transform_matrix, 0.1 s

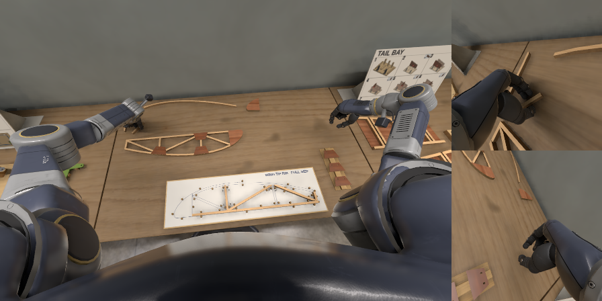R 466 -507 147, 0 0 -100, 77 64 0, 6, tips 15 32 124, 16 62 126, 6 44 75, -10 40 66, -21 39 60. L 636 387 15, 0 0 -100, -61 -79 0, 21, tips 15 -28 124, 23 -65 126, 7 -65 126, -10 -40 66, -21 -39 59. Base. Head -6 63. Camera 97 -7 717, 45 -4 -89, -10 -100 0
right matrix: -0.641 0.767 -0.001 0.466 0.767 0.641 -0.002 -0.507 -0.001 -0.002 -1.000 0.147; gripper: 0.006; thumb: 0.015 0.032 0.124; index: 0.016 0.062 0.126; middle: 0.006 0.044 0.075; ring: -0.010 0.040 0.066; little: -0.021 0.039 0.060
left matrix: 0.792 -0.611 0.001 0.636 -0.611 -0.792 0.000 0.387 0.001 -0.001 -1.000 0.015; gripper: 0.021; thumb: 0.015 -0.028 0.124; index: 0.023 -0.065 0.126; middle: 0.007 -0.065 0.126; ring: -0.010 -0.040 0.066; little: -0.021 -0.039 0.059
base: 0.000 0.000 0.000
head: -0.099 1.099

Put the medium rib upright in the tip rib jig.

right index: 0.015 0.062 0.126; ring: -0.010 0.040 0.065; little: -0.021 0.039 0.059
left matrix: 0.792 -0.611 0.001 0.636 -0.611 -0.792 0.000 0.387 0.001 -0.001 -1.000 0.014; gripper: 0.015; thumb: 0.014 -0.032 0.125; index: 0.023 -0.059 0.126; middle: 0.007 -0.059 0.126; ring: -0.010 -0.040 0.065
